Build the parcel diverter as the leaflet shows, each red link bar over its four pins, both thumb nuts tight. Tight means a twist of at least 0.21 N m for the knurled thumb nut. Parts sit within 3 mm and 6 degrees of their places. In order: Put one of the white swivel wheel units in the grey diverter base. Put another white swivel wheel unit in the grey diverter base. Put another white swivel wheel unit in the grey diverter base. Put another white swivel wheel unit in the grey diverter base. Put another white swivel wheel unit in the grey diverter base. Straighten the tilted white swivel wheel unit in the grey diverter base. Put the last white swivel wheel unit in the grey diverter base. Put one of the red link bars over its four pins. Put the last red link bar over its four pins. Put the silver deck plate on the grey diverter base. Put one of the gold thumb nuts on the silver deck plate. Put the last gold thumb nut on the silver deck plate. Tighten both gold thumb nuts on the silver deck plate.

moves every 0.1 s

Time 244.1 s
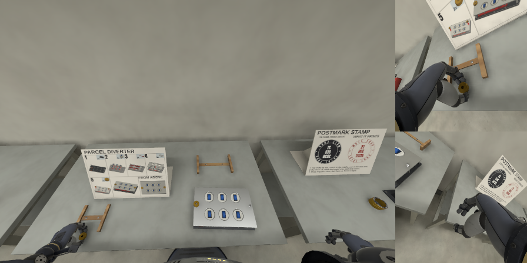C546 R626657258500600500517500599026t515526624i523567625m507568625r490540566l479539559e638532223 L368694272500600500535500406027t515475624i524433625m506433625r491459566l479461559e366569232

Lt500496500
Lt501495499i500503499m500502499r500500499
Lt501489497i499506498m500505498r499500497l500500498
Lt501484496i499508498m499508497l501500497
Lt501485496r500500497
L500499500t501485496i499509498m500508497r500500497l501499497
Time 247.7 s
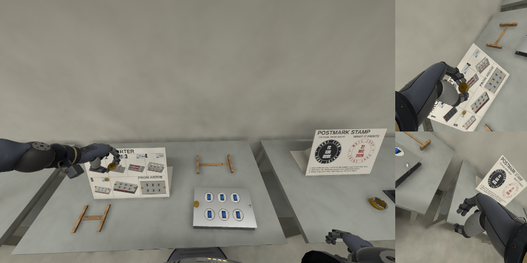C546 R626657258500600500517500599026t515526624i523567625m507568625r490540566l479539559e638532223 L419614319500600500457500410023t515474624i524436625m507435625r490457558l478459552e382503255

L507492507500503500500r500501501l501500501
L502497503
Li499502500r500501502l501501502
Lt501494499l500501501
hold
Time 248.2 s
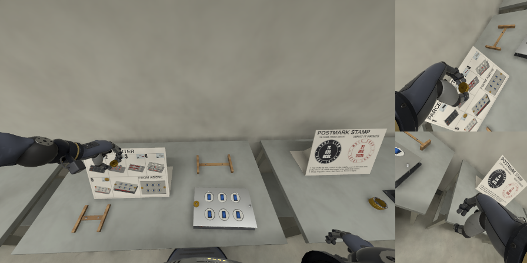C546 R626657258500600500517500599026t515526624i523567625m507568625r490540566l479539559e638532223 L420613321500600500455500411024t515474624i523435626m507435625r490459560l479459554e385502257

Lt501495499i500503499 B500500497
Lt500496499m499502499l500500501 B500500490
Lt500497499i500502499r500500501 B500500480
Lt500496499r500500502l501500502 B500500470
R501500499 L501499500500501500500t500492498i499503499m500503499r500500501l501500501 B500500462
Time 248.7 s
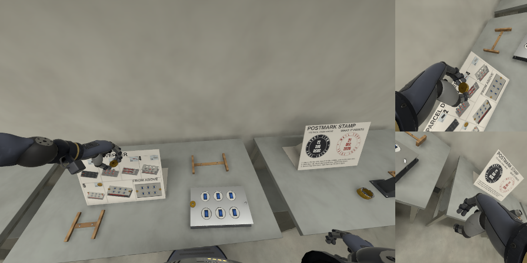C546 R626657258500600500517500599026t515526624i523567625m507568625r490540566l479539559e638532225 L420613321500600500455500411024t515475624i524436625m506435625r490459561l479460556e384502255

Lt501488498i499505499m500505499r500500499l500500499 B500500454
Lt501485497i499507499m500507498r500500497l500500498 B500500446
L501500500 B500500440
R500500499 Lt500489497i499506498m500506497r500499497l501499498 B500500434
Lt500493498i499505498m500504498l500499498 B500500429
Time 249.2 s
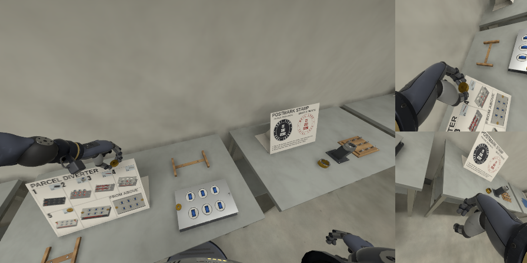C546 R627657257500600500517500599026t515526624i523567625m507568625r490540566l479539559e638532227 L420613321500600500455500411023t515473624i524436626m506436625r490458558l479459553e383502254

Lt500495499i499503499m500503499 B500500425
Lt500496499i500502499m500502499 B500500423
Lr500500502l501501501 B500500421
L500499500l501501502 B500500420
Lt501493499r500501502 B500500420
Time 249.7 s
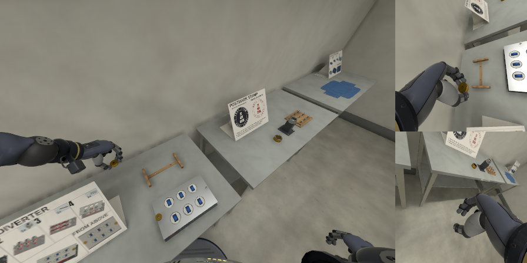C546 R626657257500600500517500599026t515526624i523567625m507568625r490540566l479539559e637532227 L420613321500600500454500411024t515474624i524436625m506435625r490458559l479460553e383502253

Lt501489498i499504500m500505499 B500500422
L500500500t501487497i499505499m500506498r499499498l500499499 B500500425
Lt501490497m500506498r499499498l500499498 B500500429
Lt500493498m500504498r500499498 B500500433
Lt500495499i499503499m500503499 B500500439
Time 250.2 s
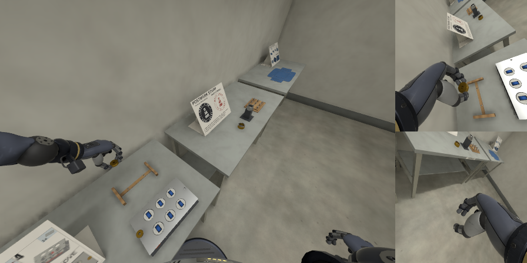C546 R626657257500600500517500599026t515526624i523567625m507568625r490540566l479539559e637532226 L420613321500600500455500411023t515474624i524436625m506435625r490458557l478459552e383502254

B500500446
R500500500 Lt501492498i499503499m500504499r500500501l500500501 B500500453
L499500499 B500500461
Lr499500500 B500500470
Lt500491498i499505499l500500499 B500500479
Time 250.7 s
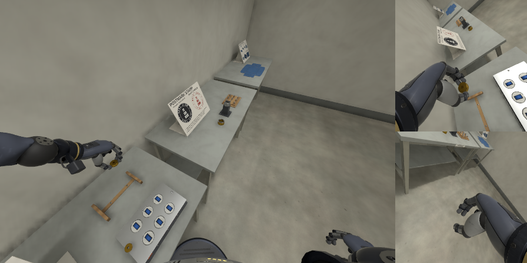C546 R626657257500600500517500599026t515526624i523567625m507568625r490540566l479539559e637532224 L420613321500600500455500411023t515473624i524436625m506435625r490458558l478459553e384502256

R499500501 Lt500490498m500506498r500500498 B500500488
L499500499t500489498i499506499r500499498
Lt501490498
R500499500 Lt501492498i500504499m500505498l500499499
Lt500494499i500503499m500503499
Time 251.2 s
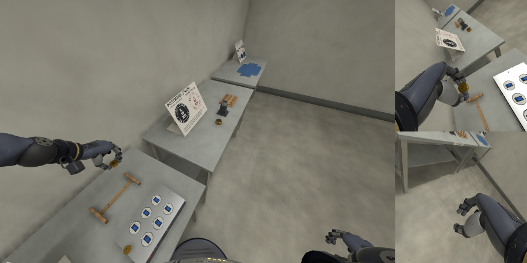C546 R627657258500600500517500599026t515526624i523567625m507568625r490540566l479539559e638532223 L420613321500600500455500411023t515474624i524436626m506436625r490457556l478458551e384502257

Lt500495499i500502499r500501501l501500501
L500499500t500496499m500502499r500501503l501501502
Lt500497499r500501504l501502503
Lt500496499r500501503l501501503
Lt501493499m500503499r500501502
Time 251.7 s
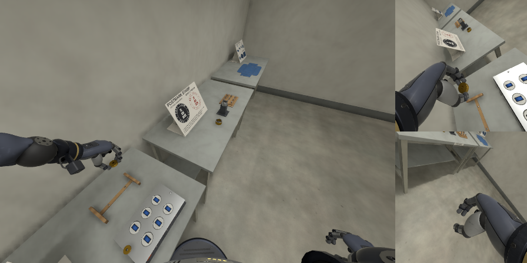C546 R626657258500600500517500599026t515526624i523567625m507568625r490540566l479539559e638532223 L420612321500600500455500411024t515475624i524436625m506435625r490459560l479460555e384502257

Lt501488498i499504499m500505499r500500499l500499500
Lt501487497i499505499m500506498r500499498l500499498 B500500503
Lt501490498m500505498r500499497 B500500515
Lt500493498i499504499m500504498l500499498 B500500532
R499500501 L499500499t500495499i499503499m500503499l500500499 B500500548
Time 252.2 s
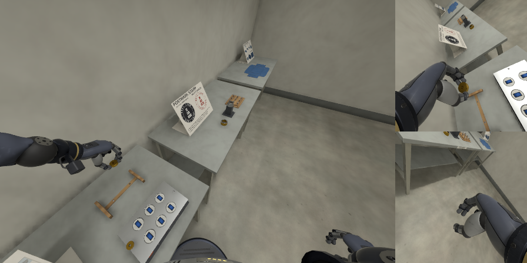C546 R626657258500600500517500599026t515526624i523567625m507568625r490540566l479539559e637532221 L420612321500600500455500411023t515473624i524436626m506435625r490458558l478458552e384502259

Lt500496499r500500501l500501500 B500500557
R498499501 L498500499l501501502 B500500559
Li500502500r500501502 B500500552
Lt501494499 B500500539
Lt501493499i500503500 B500500522
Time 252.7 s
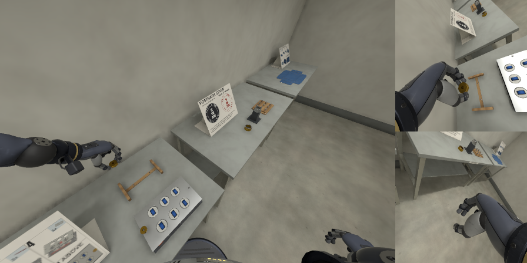C546 R627657258500600500517500599026t515526624i523567625m507568625r490540566l479539559e638532222 L420613320500600500455500411024t515474624i524436626m506435625r490459560l479459554e385502257

R502501499 L502499501t500494499i499503499
R502501498 Lt500496499
R501500499 L501500501i499502499m500502499r500500501l500500501
Lt500497499r500500502
Lt500496499l500501502
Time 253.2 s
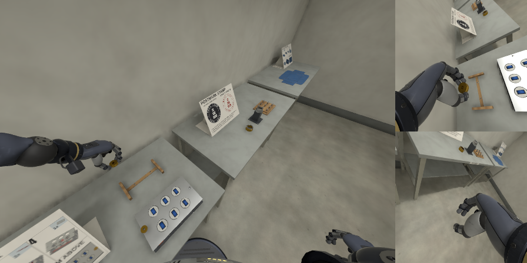C546 R626657257500600500517500599026t515526624i523567625m507568625r490540566l479539559e638532223 L420612321500600500455500411024t515475624i523436625m506435625r490459561l478459555e384502257

Lt500492499i500503499m500503499l500501501
Lt501489498i500504499m500505499r500500498l500500499
Lt501488497i500505498m500505498l501499498
Lt501491498i499505499r500500497l501499498
Lt500493498i499504499m500504498r500499497l500499498
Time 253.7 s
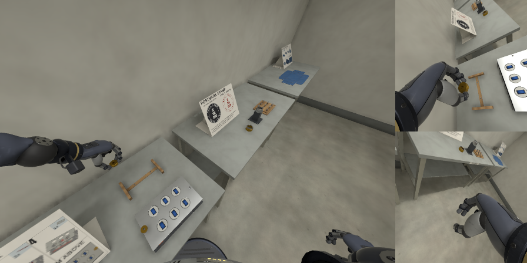C546 R626657258500600500517500599026t515526624i523567625m507568625r490540566l479539559e638532223 L420612321500600500455500411023t515473624i524436625m506435625r490459559l479459554e384502257

Lt500495499i499503500m500503499r500499498 B500500495
Lr500499500 B500500482
R500500499 Lr500500501l501500501 B500500464
L502499500l501501501 B500500449
L503499501t501496499i500502499m500502499r500501501 B500500441
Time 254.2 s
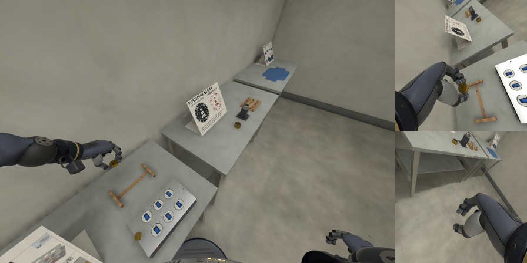C546 R627657257500600500517500599026t515526624i523567625m507568625r490540566l479539559e638532226 L420612321500600500455500411024t515474624i524436626m506435625r490458559l479459554e384502254

R502501499 Lr500501502l500501502 B500500441
R501500499 Lt500497499i500501499r500501503 B500500449
R499499500 Lt500494499i499502499m500503499 B500500462
L498500499t501490498i499505499m500505499r500500499 B500500480
R498499501 Lt501485497i499507499m500507498r500499497l500499498
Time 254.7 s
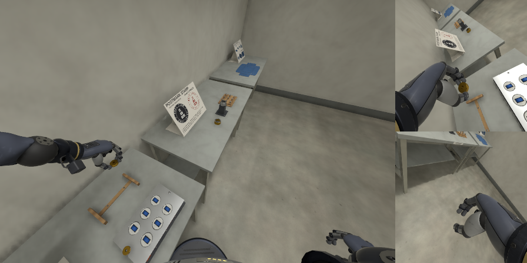C546 R626657257500600500517500599026t515526624i523567625m507568625r490540566l479539559e637532223 L420612321500600500455500411023t515474624i524436625m506435625r490459561l479460555e384502257

L498500499t501485496i499507498
Lt501487497r500499497l501499498
Lt501491498i499505498m500505498l500499498
Lt501494498i499504499m500504498r499499498
Lt500495499i499503500m500503499r499500500
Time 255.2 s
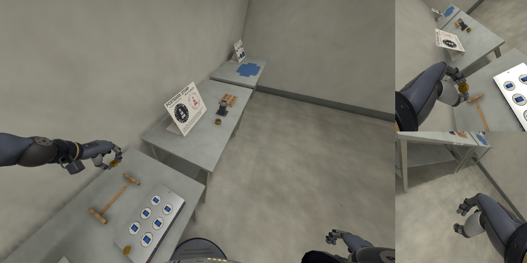C546 R626657257500600500517500599026t515526624i523567625m507568625r490540566l479539559e638532223 L420612321500600500455500411023t515474624i524436625m506436625r490458557l478458552e384502257

R500500500 Lt500496499i499502500m500502499r500500502l501501501
Lt500492499i499503499m500503499l501501502
Lt500493499r500500501
hold
Lt501494499 B500500494
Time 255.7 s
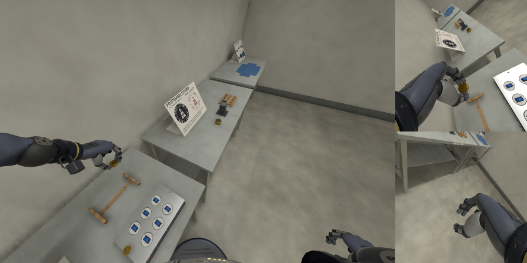C546 R627657257500600500517500599026t515526624i523567625m507568625r490540566l479539559e638532223 L420612321500600500455500411023t515474624i523436625m506435625r490458559l479459554e384502257

Lt500495499i500502500m500502499r500500501 B500500480
Lt500496499r500501501l500500501 B500500462
R501500499 L502499501r500501502l500501501 B500500449
Lt500497499l500501502 B500500442
R501501499 Li500502499r500500502 B500500442
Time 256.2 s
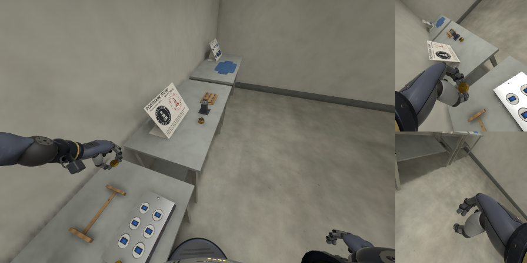C546 R627657257500600500517500599026t515526624i523567625m507568625r490540566l479539559e637532226 L420612321500600500455500411024t515475624i524436626m506435625r490459561l478460555e383502254

Lt500496499 B500500449
Lt501493499i499503499m500503499 B500500463
R499499500 Lt501489498i499504499m500505499r500500498l501499498 B500500482
L498500499t501487497i499506499m500506498
R499499501 Lt501489497r500500497l501499498
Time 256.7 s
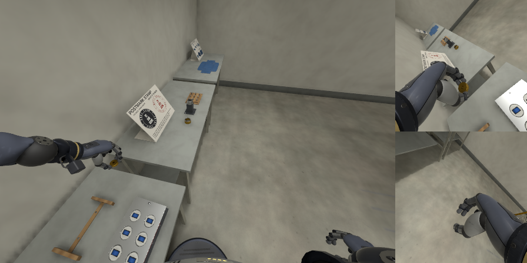C546 R626657257500600500517500599026t515526624i523567625m507568625r490540566l479539559e638532223 L420612321500600500455500411023t515473624i524436626m506435625r490459560l479459554e384502257

Lt501491498i499505499m500505498r500499497l500500498
L500500500t500494499i499504499m500504499
Lt500495499i499503499m500503499l500500499
Lt500496499i500502499m500502499r500500501l500500501
R500500500 Lt500497499r500501502l500500502
